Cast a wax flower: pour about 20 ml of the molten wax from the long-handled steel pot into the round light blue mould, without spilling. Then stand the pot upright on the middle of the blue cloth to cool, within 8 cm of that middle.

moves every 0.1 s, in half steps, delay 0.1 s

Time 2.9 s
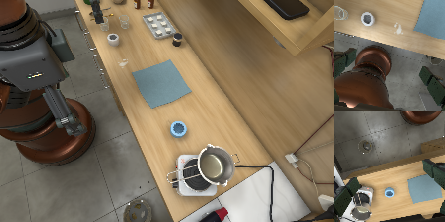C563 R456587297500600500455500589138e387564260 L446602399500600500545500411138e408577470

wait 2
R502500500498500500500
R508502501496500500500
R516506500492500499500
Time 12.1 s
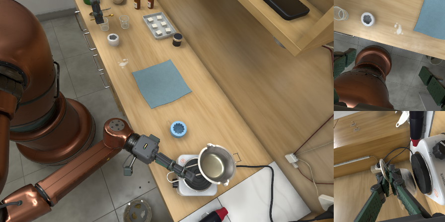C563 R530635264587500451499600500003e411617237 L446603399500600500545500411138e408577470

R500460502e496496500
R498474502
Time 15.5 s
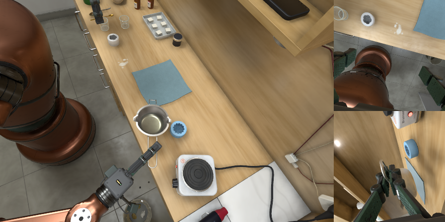C563 R505642286568510573486599499003e372641232 L446602399500600500545500411138e408577470

R498498500502500500500
hold
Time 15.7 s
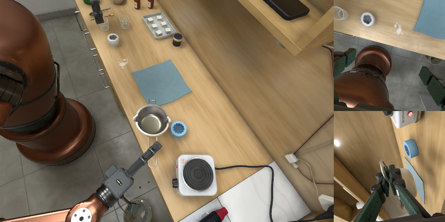C563 R505642286568511573486599499003e372640232 L446602399500600500545500411138e408577470

hold
R504500500504500504500
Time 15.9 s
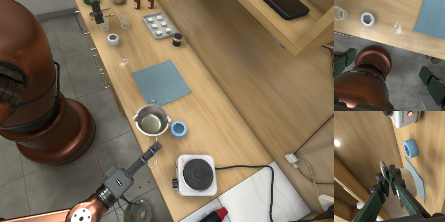C563 R505642286568510573486599499003e372640232 L446602399500600500545500411138e408577470

R510504499503500510500
R518506500504500521500
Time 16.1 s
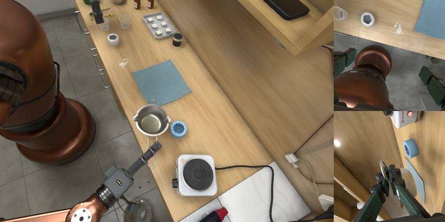C563 R505642286568511573485599500003e372640232 L446602399500600500545500411138e408577470

R526508501501500530500
R534508501500500538500
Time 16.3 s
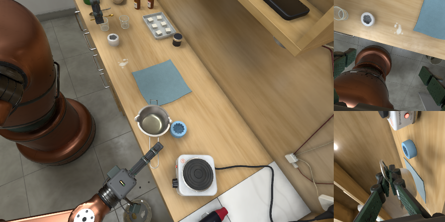C563 R507643286567514573479598500003e374638231 L446602399500600500545500411138e408577470

R540512502500500542500e565410496
R544512502499502546500e572420503
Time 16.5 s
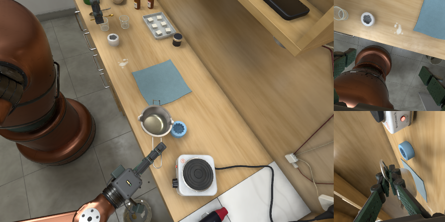C563 R510644286564522573468595500003e378630231 L446602399500600500545500411138e408577470

R544512502499502546500e576434508
R538512502500502544500e571450509
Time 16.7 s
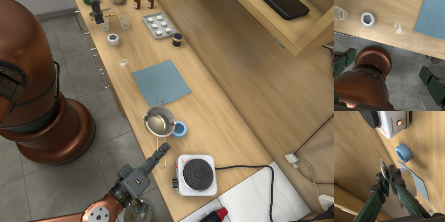C563 R513645286561530573456590499003e383623231 L446602399500600500545500411138e408576470

R532508501500500538500e565462511
R524504500501500532500e555476510
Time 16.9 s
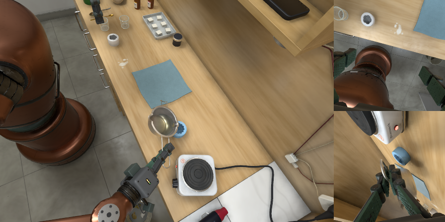C563 R517647287557538573445584499003e390618232 L446603399500600500545500411138e408577470

R518502500501500528500e549482511
R516502502499502526500e543486510
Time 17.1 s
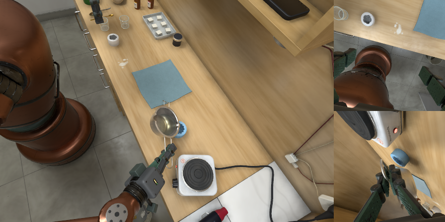C563 R519647287553543573438578499003e395616232 L446602399500600500545500411138e408577470

R512500501500502524500e537488510
R510498501500500520500e531494507
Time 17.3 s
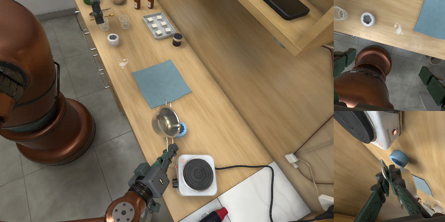C563 R520647287550548573432573499003e398615233 L446603399500600500545500411138e408577470

R506498501501500514500e527496507
R506498499501500510500e520502504
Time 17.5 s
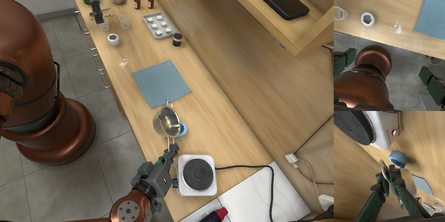C563 R521647287547551572428569498003e401614234 L446602399500600500545500411138e408577470

hold
R502496500501500506500e510512501
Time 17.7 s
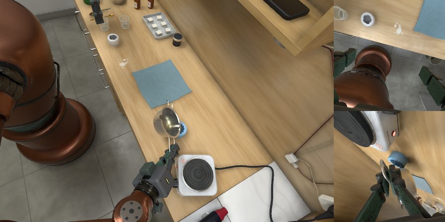C563 R521648287546552572426567498003e403613235 L446603399500600500545500411138e408577470

Re508510501
R500498500502500504500e508514501
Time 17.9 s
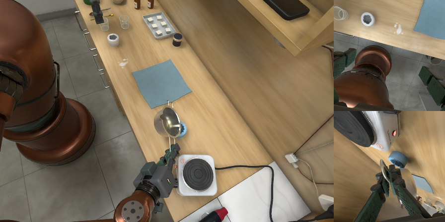C563 R522647287545553572425566498003e404614235 L446602399500600500545500411138e408577470

R500498500502500504500e508512501
Re506508501
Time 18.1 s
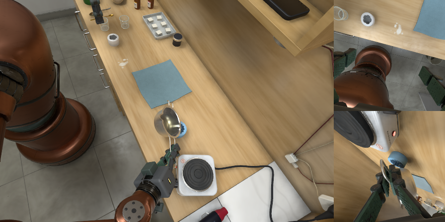C563 R522647287544553572424565498003e405615235 L446603399500600500545500411138e408577470

R500498500
R500498502502500502500
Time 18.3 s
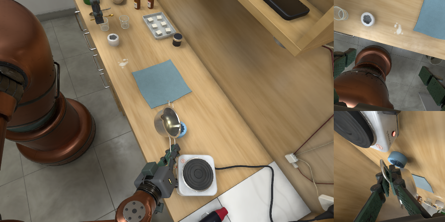C563 R522647286544554572424564498003e405616235 L446602399500600500545500411138e408577470

hold
R500496502502500502500
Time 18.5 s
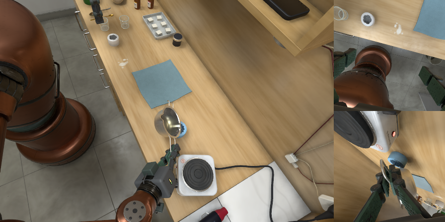C563 R522647287543554572423564498003e405616235 L446602399500600500545500411138e408577470

hold
R500496500500500502500
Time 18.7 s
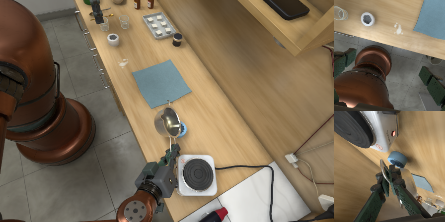C563 R522647287543554572423564499003e406616235 L446602399500600500545500411138e408577470

hold
hold
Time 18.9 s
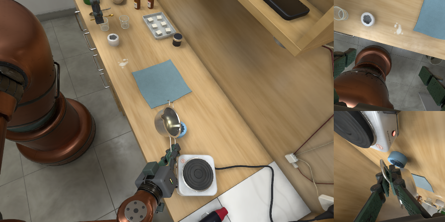C563 R522647287543554572423563498003e406615235 L446602399500600500545500411138e408577470

R498498502
R496498502502500496500
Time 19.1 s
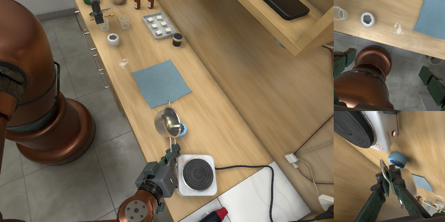C563 R522647287543555572422563498003e406615235 L446602399500600500545500411138e408577470

R494498501501500490500
R490498499502500480500
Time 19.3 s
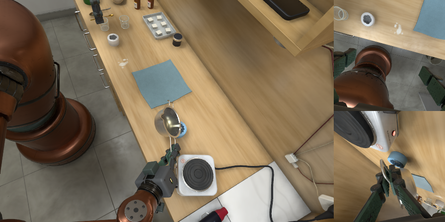C563 R522647287543554572423564498003e406615235 L446602399500600500545500411138e408577470

R488498501503500472500
R486498499503500468500
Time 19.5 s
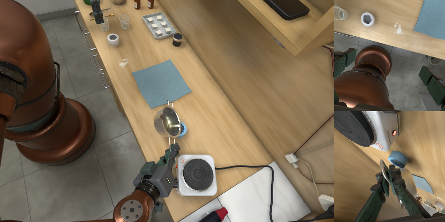C563 R521647287546552572427568498003e404617234 L446602399500600500545500411138e408577470

R486496501504500464500
R486494501502500464500
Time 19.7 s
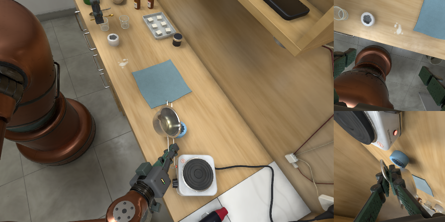C563 R520647287551546572434575499003e400621233 L446602399500600500545500411138e408577470

R484490500502500464500
R484488500502500464500
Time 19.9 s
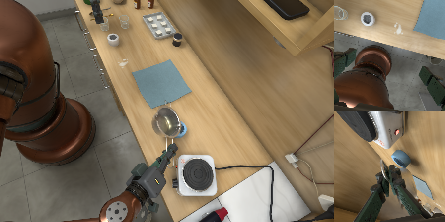C563 R519647287556541572442581499003e396626232 L446602399500600500545500411138e408577470

R482486500502498464500
R476486500502498464500
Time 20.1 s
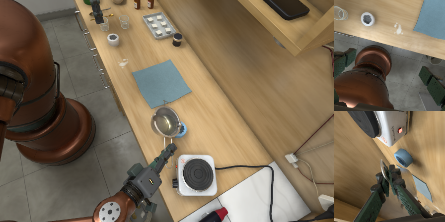C563 R518646287560535572450587499003e392631232 L446602399500600500545500411138e408577470

R472486499503498466500
R462486500503500466500
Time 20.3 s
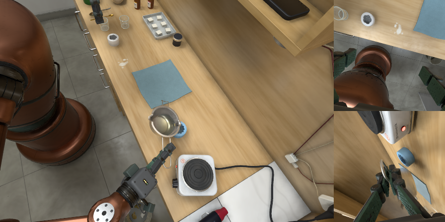C563 R516645287562528573460591499003e389638232 L446602399500600500545500411138e408577470

R456486500503500468500
R454486499501500470500
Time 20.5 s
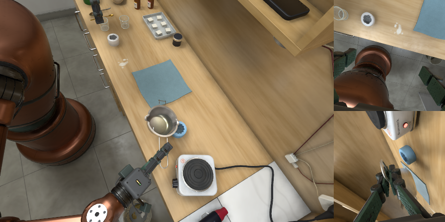C563 R513644286565522573469595500003e385644232 L446602399500600500545500411138e408577470

R454486499503498472500
R462488500502498478500
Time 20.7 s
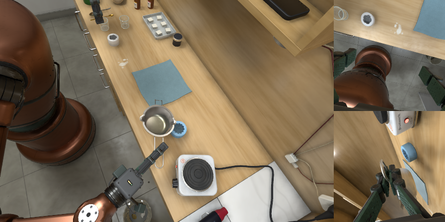C563 R509643286567516573477597500003e381650233 L446602399500600500545500411138e408577470

R472492501502498484500
R484494500
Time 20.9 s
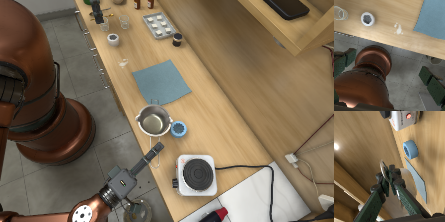C563 R506642286567511573483599501003e377656235 L446602399500600500545500411138e408577470

R492496501500500496500
hold
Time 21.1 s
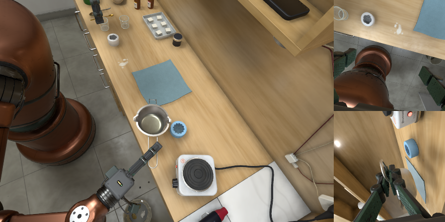C563 R505642286567510573485599500003e376658236 L446602399500600500545500411138e408577470

hold
hold
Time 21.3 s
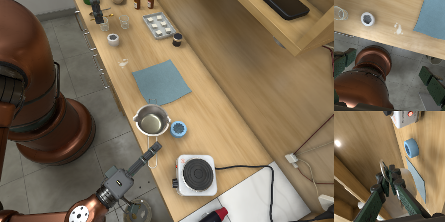C563 R505642286568509573486599500003e375658236 L446602399500600500545500411138e408577470

R502500502502500504500
R506500503499500508500
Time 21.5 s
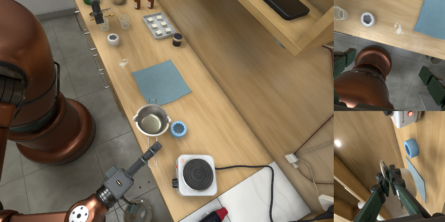C563 R505642286568509573486599500003e375658236 L446602399500600500545500411138e408577470

R512502501501500514500
R518504500500500522500
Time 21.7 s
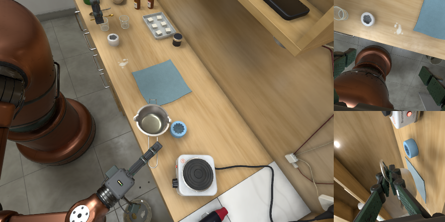C563 R505642286567511573483599500003e376657235 L446602399500600500545500411138e408577470

R526508501499500530500
R530510501498502536500
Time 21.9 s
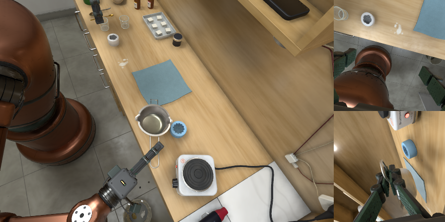C563 R507643286566516573477597500003e377653234 L446602399500600500545500411138e408577470

R534510503500502538500
R536510502500502540500
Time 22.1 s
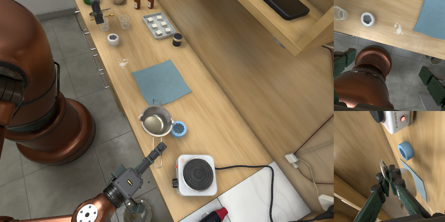C563 R510644286564523573467594499003e380646232 L446602399500600500545500411138e408577470

R538510502500500542500
R538510500500500542500
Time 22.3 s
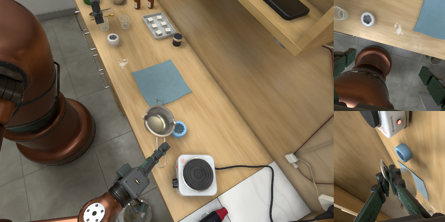C563 R513645287561530573457590499003e384639231 L446602399500600500545500411138e408577470

R532508501500502538500
R526506501499502534500
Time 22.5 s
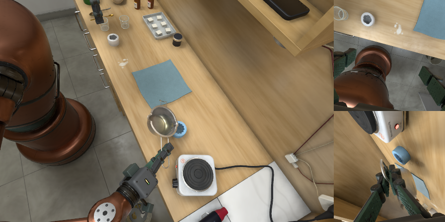C563 R516646287557538573446584498003e390631231 L446602399500600500545500411138e408577470

R522504502499502530500
R518500502499500528500
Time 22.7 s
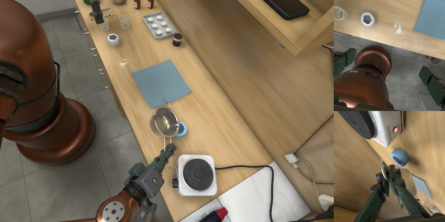C563 R518647287553544572438578498003e394625232 L446602399500600500545500411138e408577470

R516500502501500528500
R514500499499500526500e543472512
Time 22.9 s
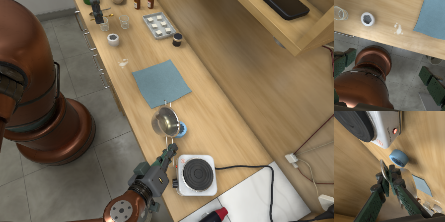C563 R520647287550548572432573498003e399621233 L446602399500600500545500411138e408577470

R510500501500500522500e535488510
R508500501500502516500e529496507
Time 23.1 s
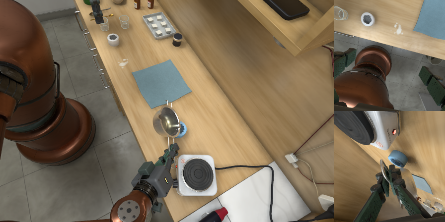C563 R521647287546552572426568498003e402617234 L446602399500600500545500411138e408577470

R504498500501502512500e521496506
R502498500
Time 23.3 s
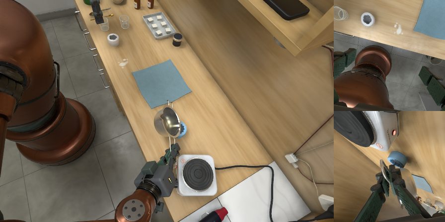C563 R522647287543554572423564498003e405617235 L446602399500600500545500411138e408577470

R502498500501500506500
hold
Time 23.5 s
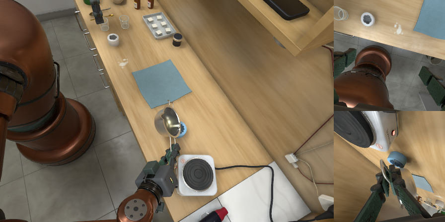C563 R522647287542555572422562498003e406617235 L446603399500600500545500411138e408577470

hold
R500498502500500502500
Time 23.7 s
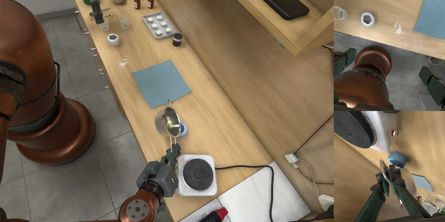C563 R522647287542556572421561498003e407616235 L446602399500600500545500411138e408577470

R500498502500500502500
hold
